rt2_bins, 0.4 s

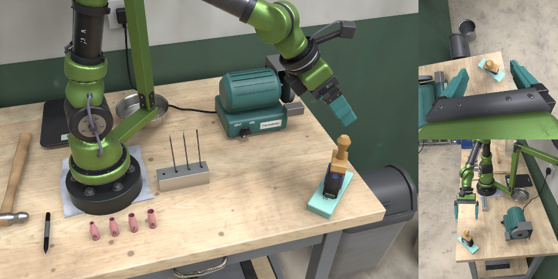R 429 234 247, 48 36 -80, 68 -73 8, 94. Camera 558 -447 700, -40 66 -64, 86 51 -1

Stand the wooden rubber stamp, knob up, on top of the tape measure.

1 128 128 128 128 128 128 1
